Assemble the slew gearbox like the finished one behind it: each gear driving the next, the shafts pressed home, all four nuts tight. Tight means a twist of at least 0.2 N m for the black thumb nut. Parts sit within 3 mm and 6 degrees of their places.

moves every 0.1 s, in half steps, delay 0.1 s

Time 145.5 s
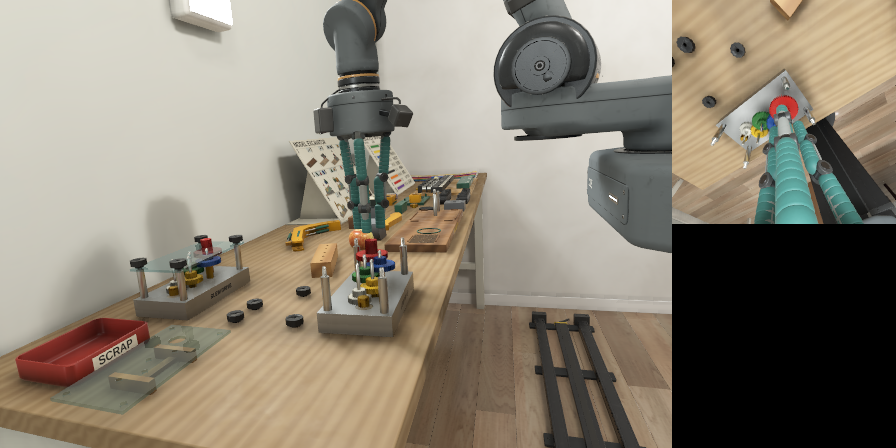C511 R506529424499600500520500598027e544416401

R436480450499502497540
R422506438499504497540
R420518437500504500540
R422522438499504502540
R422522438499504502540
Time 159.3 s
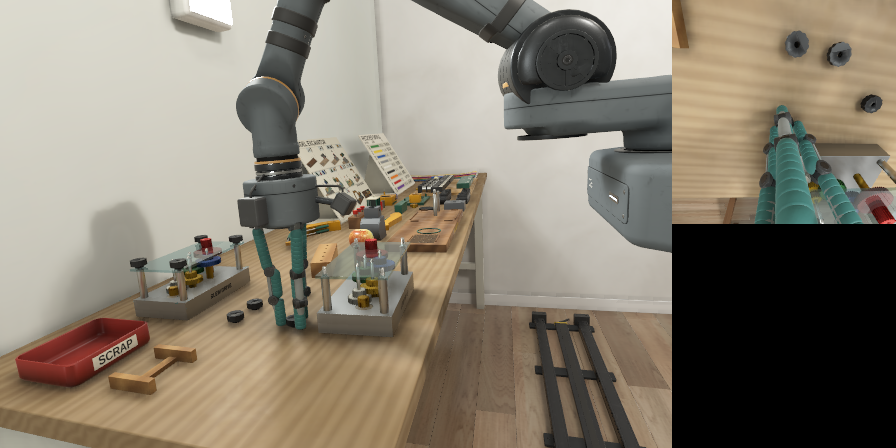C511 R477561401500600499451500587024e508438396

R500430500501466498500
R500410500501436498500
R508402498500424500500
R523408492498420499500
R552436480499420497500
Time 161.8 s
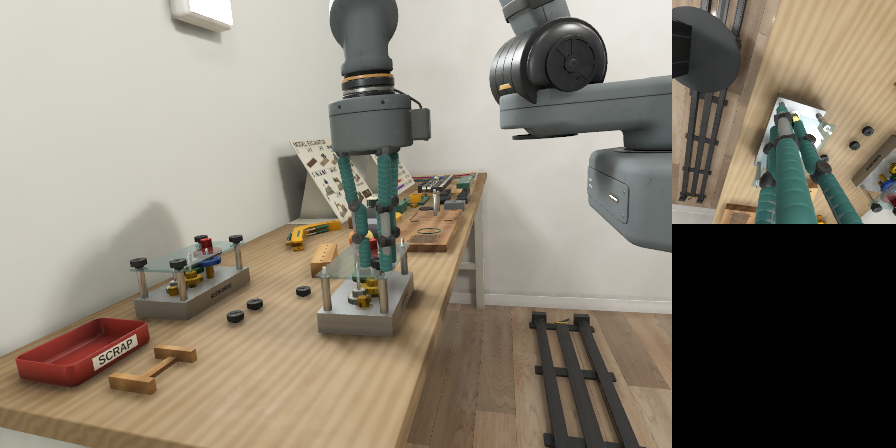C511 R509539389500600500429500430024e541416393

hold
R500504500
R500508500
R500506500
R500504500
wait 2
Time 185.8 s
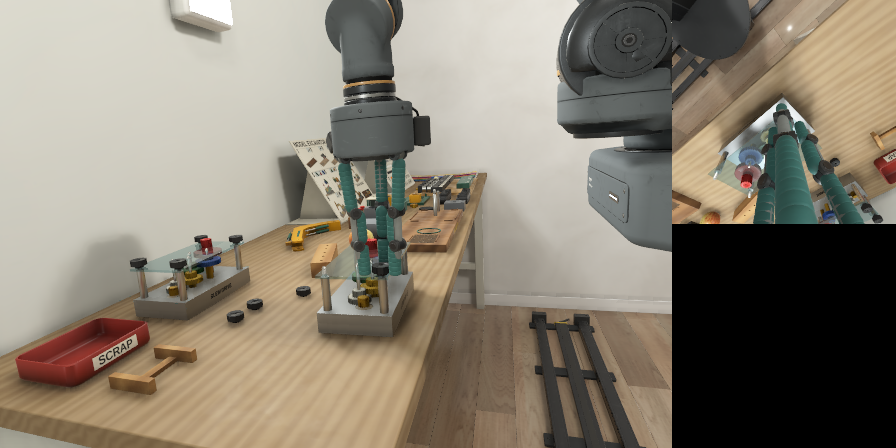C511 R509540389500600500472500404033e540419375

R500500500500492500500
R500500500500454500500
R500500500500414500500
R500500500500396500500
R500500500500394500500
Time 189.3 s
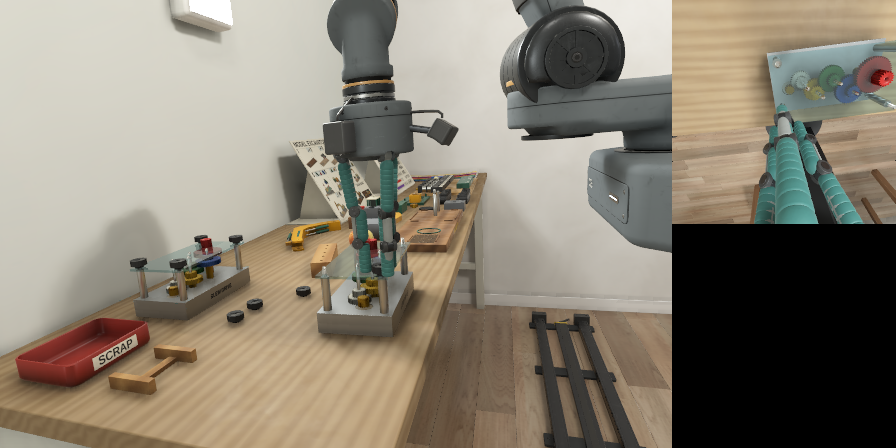C511 R509540389500600500479500598025e539417386

R500500500500606500500
R500500500500608500500
R500500500500608500500
R500500500500608500500
R500500500501608498500
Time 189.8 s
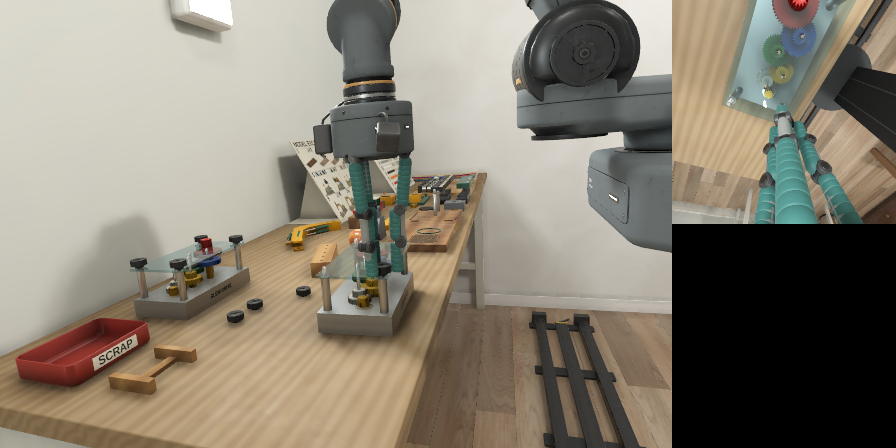C511 R509541389500600499573501568025e539417383

R500500500501604498500
R500500500500584500500
R500500500500562500500
R500500500500552500500
R500500500500552500500
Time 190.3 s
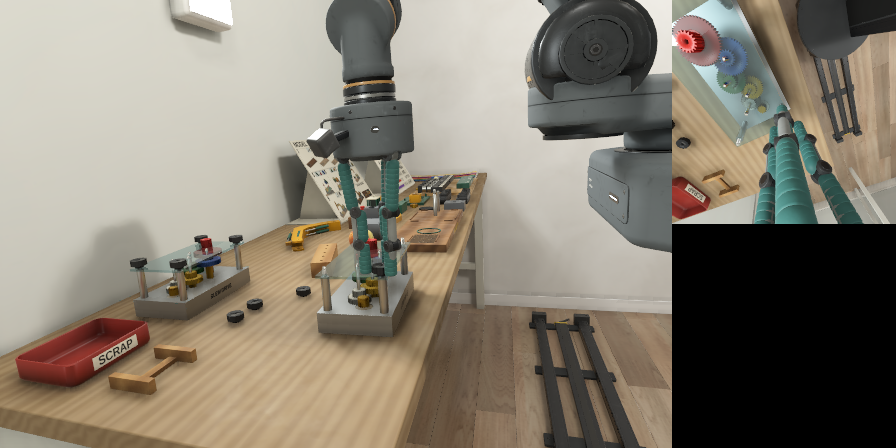C511 R509541389500600500600500495025e539417380

R500500500500552500500
R500500500500552500500
R500500500501554498500
R500500500501552498500
R500500500500538500500
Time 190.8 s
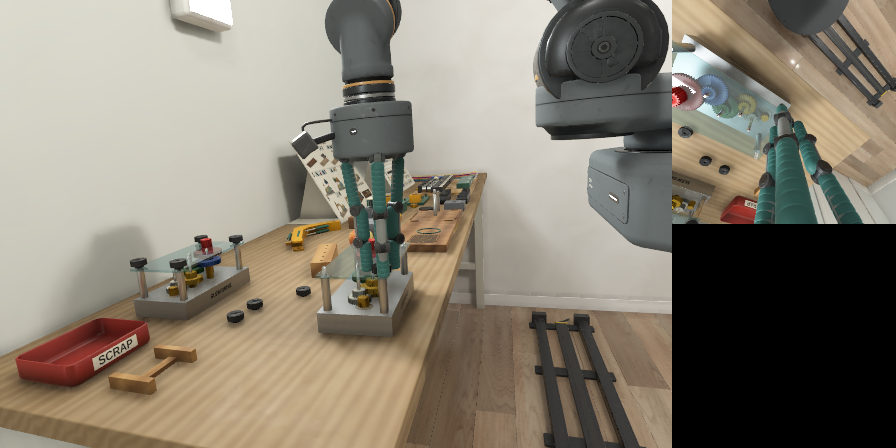C511 R509541389500600500585500448025e539418378

R500500500500492500500
hold
hold
hold
hold
R500500500500498500510
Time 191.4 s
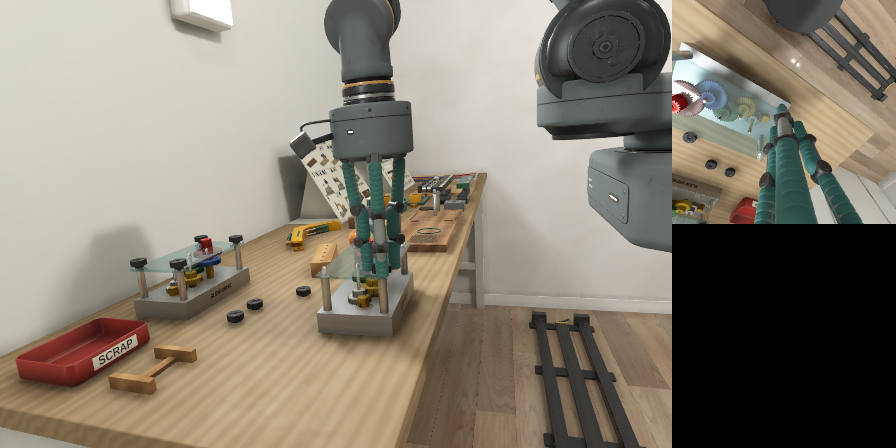C511 R509541389500600500584500446025e539418378

R500496500
R500478500
R494458506499492502513
R478456533499464502500
R458466561500436500500
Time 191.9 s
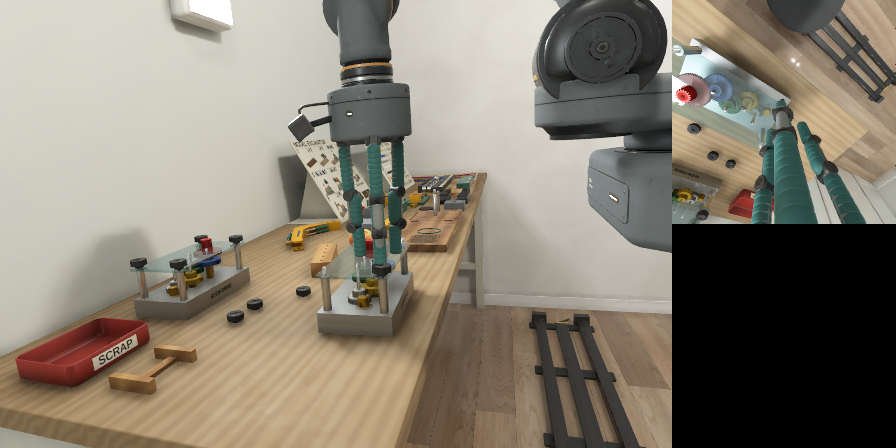C511 R508534390500600500588500452042e543416377

R442494578501422498500
R436518586500418500500
R437526588500418500500
R437526588499418502500
R437528588499418502500
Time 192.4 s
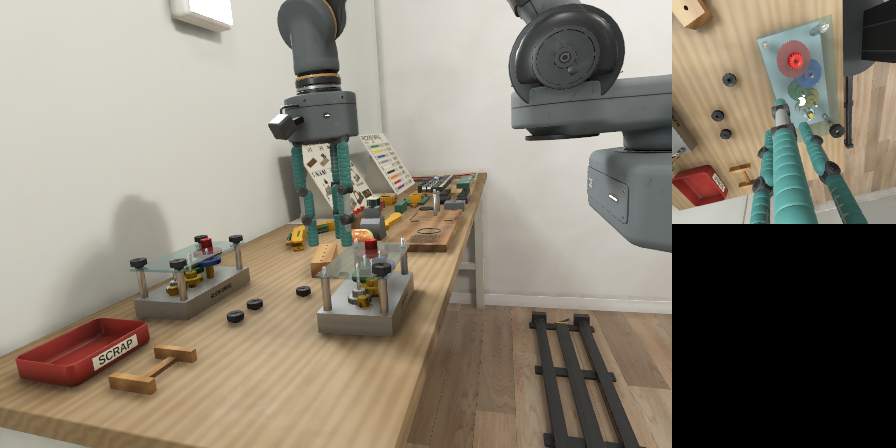C511 R491535412501600500597499525044e532421393

R438530585499420502500
R448544572499420502500
R459558555501418503500
R476554532500418504500
R492540511500424504500
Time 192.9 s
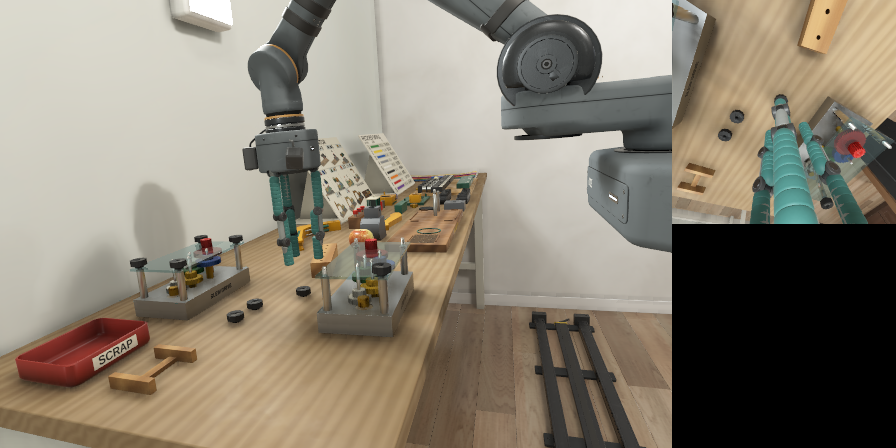C511 R478547431501600500552499586044e517433412

R499522502501454503500
R500506500501484503500
hold
hold
R501512503500504500500
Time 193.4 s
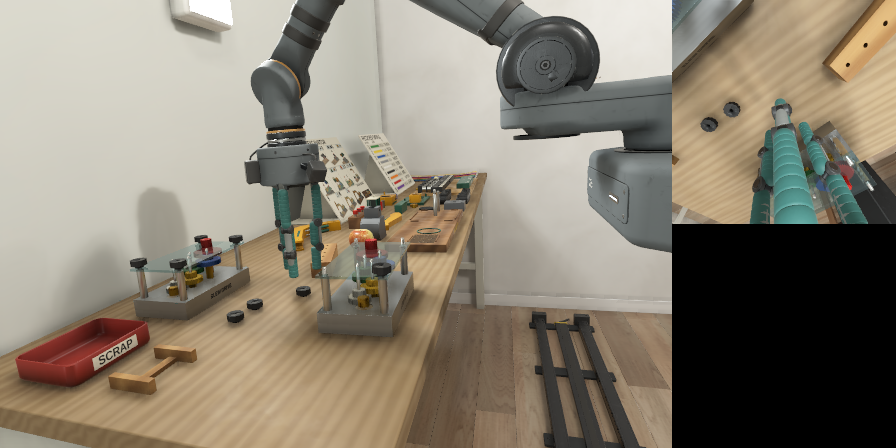C511 R477551432500600500525500597044e515435415

R503524504501506498500
R501536503
R500542500
R500536500
R502522501
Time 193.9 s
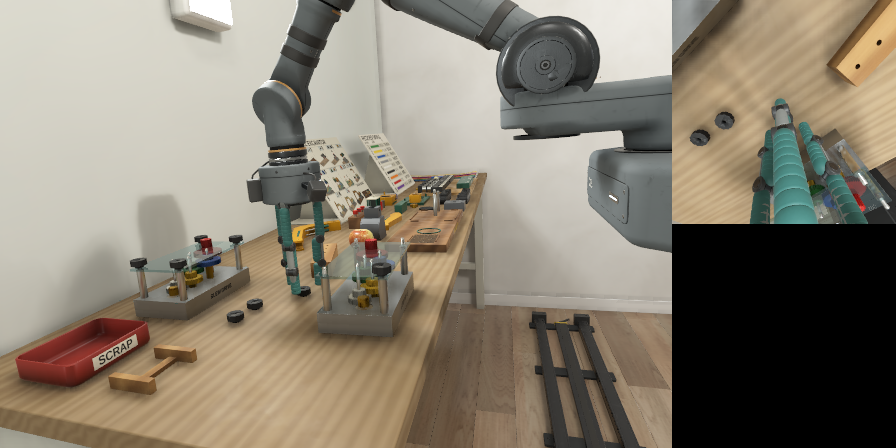C511 R477559432501600500527500596044e512440416

R500508500
R501502498
hold
R500500500500500500460
R500500500500500500460
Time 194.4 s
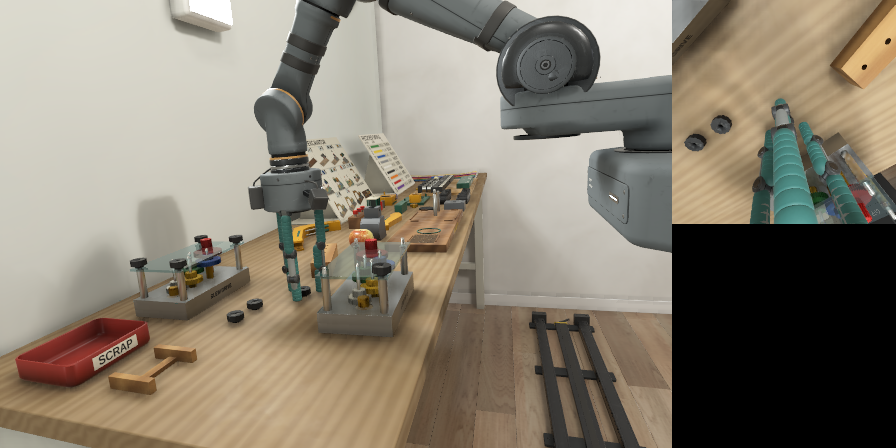C511 R477561432500600500527499596044e511441417

R500500500500500500460
R500500500500500500461
hold
hold
hold
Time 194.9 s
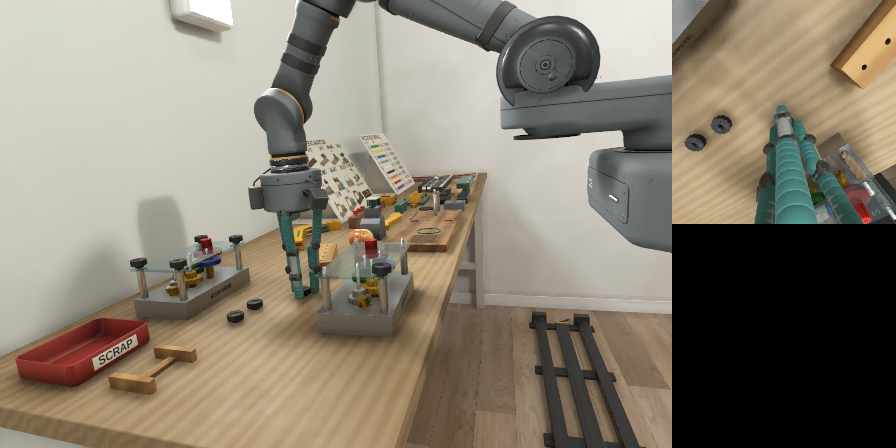C511 R477561432500600500527499596024e511441417

hold
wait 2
R500482500
R500460500497492501500
R507442499497452501500
R517430502500412500500
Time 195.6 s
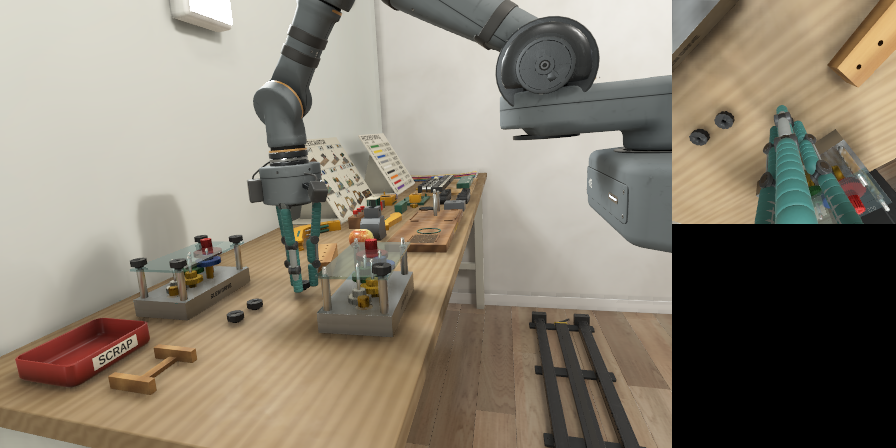C511 R477557432500600500525500597024e513439416

R532430504501396498500
R544436503499394497500
R553442503498394499500
R559444504498392499500
R562446504499392497500
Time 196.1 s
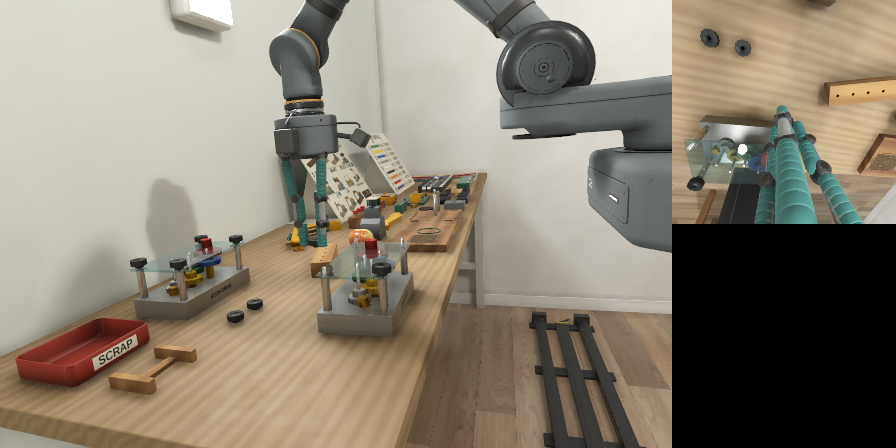C511 R487539433499600500436499577024e528426415

R560456503499394497500
R550492504499394497500
R537528504499400497500
R520540501499438497500
R504532500500480500500
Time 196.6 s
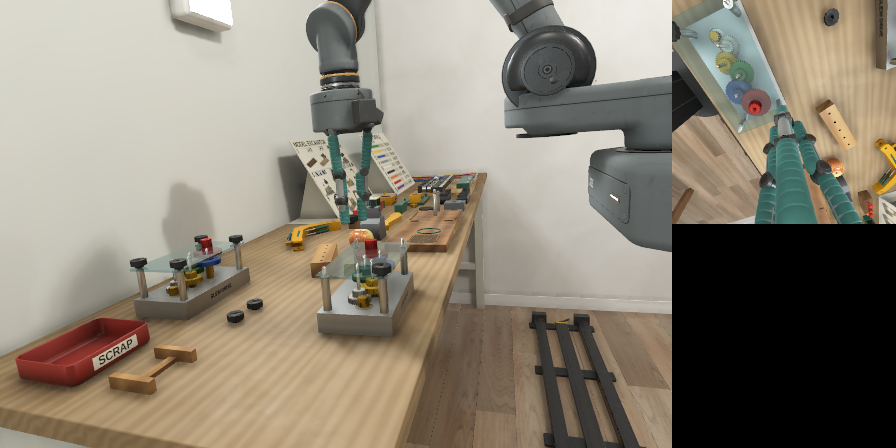C511 R501533434500600500401500487024e541420417

R500516500
hold
hold
hold
hold
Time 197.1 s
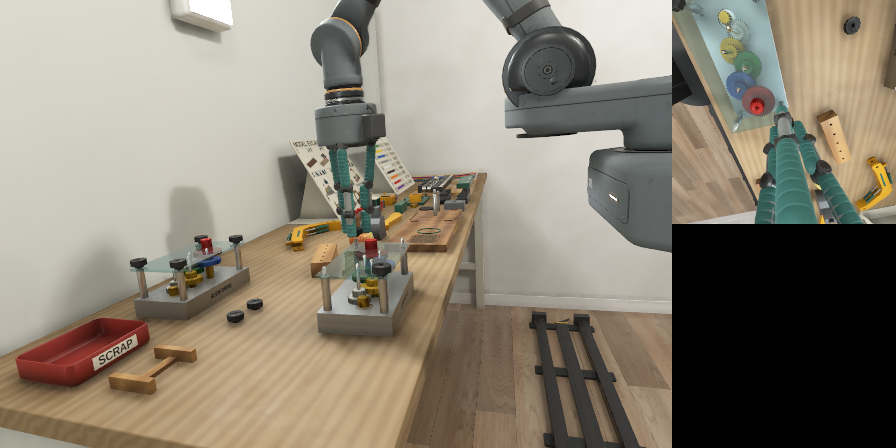C511 R502537434500600500402500478024e539421419

R500502500
hold
R500504500
R500506500
R500508500
R500506500
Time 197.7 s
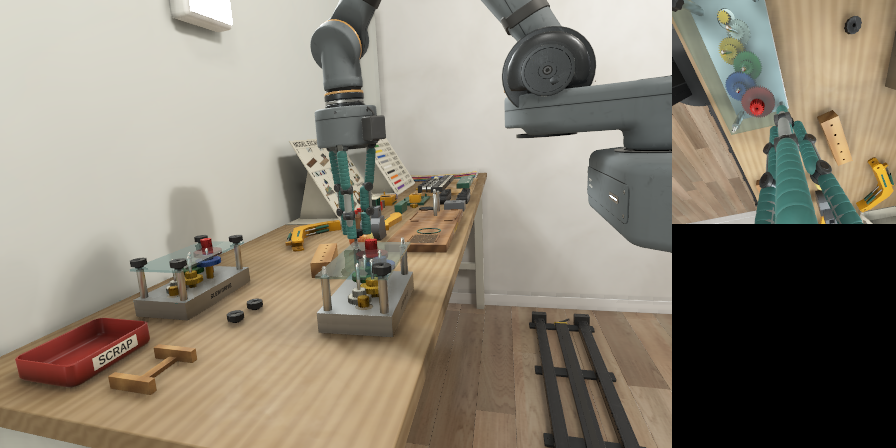C511 R502538434500600500402500478024e538421419

hold
hold
R500506500
R500510500500498500500
hold
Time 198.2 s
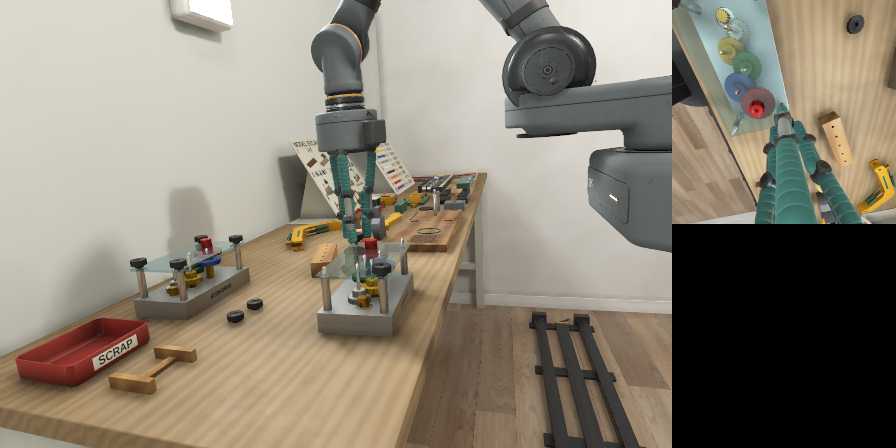C511 R502540434500600500402500478024e538422419

hold
R500500500
hold
hold
hold
R500502500500548500504
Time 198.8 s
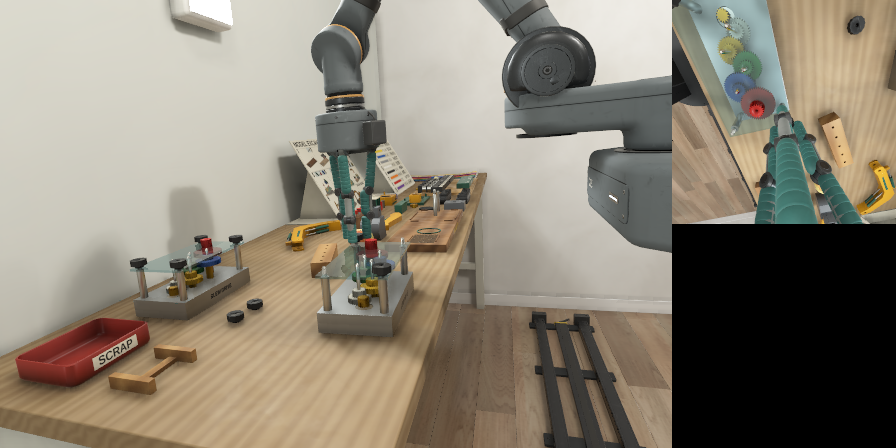C511 R502540434500600500403500478024e538422420

R500504500500596500500
R500504500500612500500
R500504500500614500500
R500504500500616500500
R500504500501614498500
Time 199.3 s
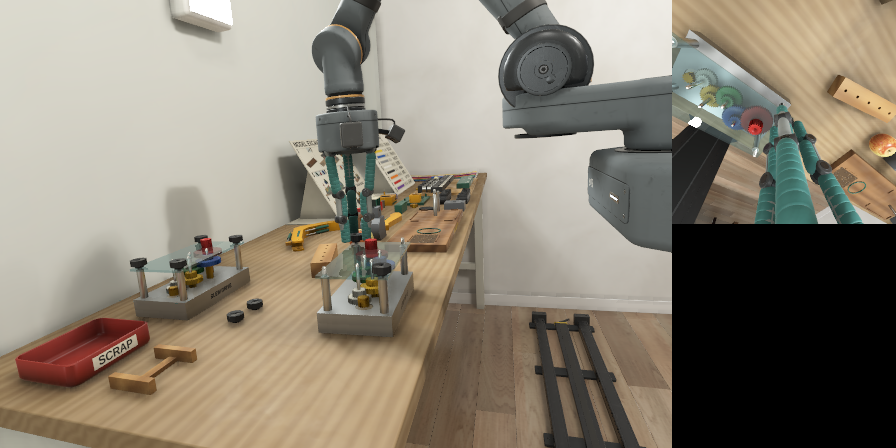C511 R502540434500600500416500553024e536421418

R500504500501614498500
R500504500500614500500
R500504500500614500500
R500504500500614500500
R500504500500616500500
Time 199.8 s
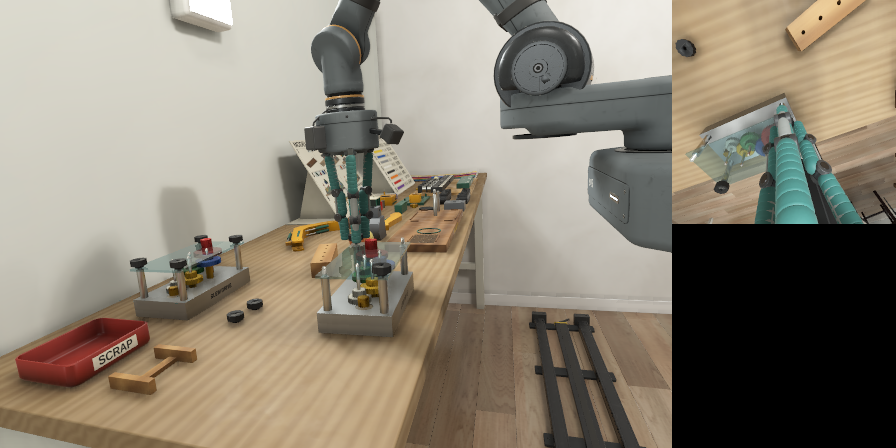C511 R502540434500600500508500600024e535422415

R500504500500616500500
R500504500500614500500
R500504500500614500500
R500504500500614500500
R500504500500614500500
